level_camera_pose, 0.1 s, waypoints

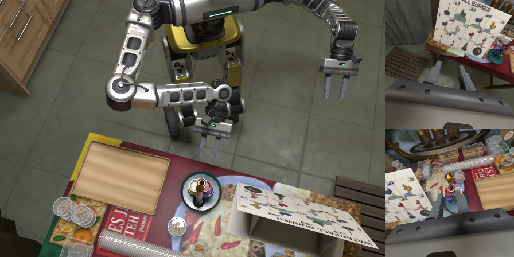R 50 1072 346, -17 64 -75, -97 0 23, 28. L 474 1062 551, -7 62 -78, -100 0 8, 40. Camera 2070, 0 93 38, 100 0 0
R512768337483564425403500523028 L618765388493562422400500508040

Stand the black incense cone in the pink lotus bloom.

R513763340482564426403500523028 L618765388493562422400500509040
